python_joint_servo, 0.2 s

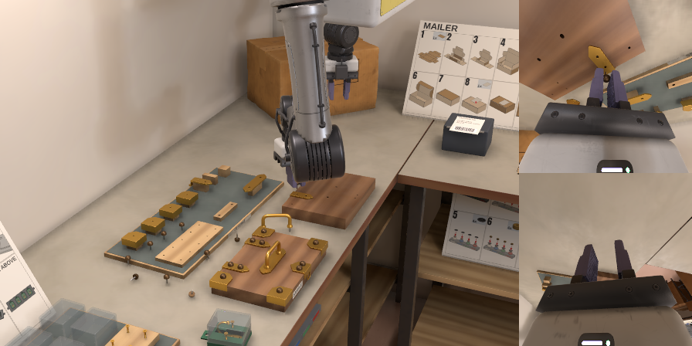R joints 29 79 -93 122 36 -48 -55, 197 -400 947, 0 0 -100, -86 -50 0, 30. L joints -14 11 -58 105 -6 -89 16, 137 1 869, 0 0 -100, 67 74 0, 11. Torso joints 587. Base. Camera -539 1464 1648, 42 -80 -43, -89 -46 -1
right.servo_j([0.498, 1.387, -1.624, 2.127, 0.622, -0.835, -0.965])
right.gripper.move(0.030)
left.servo_j([-0.237, 0.188, -1.005, 1.837, -0.100, -1.552, 0.280])
left.gripper.move(0.011)
torso.move(0.587)
base.move(0.000, 0.000, 0.000)

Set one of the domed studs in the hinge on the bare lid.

left.servo_j([-0.237, 0.187, -1.005, 1.833, -0.100, -1.549, 0.281])
left.gripper.move(0.007)
base.move(0.000, 0.000, -0.001)
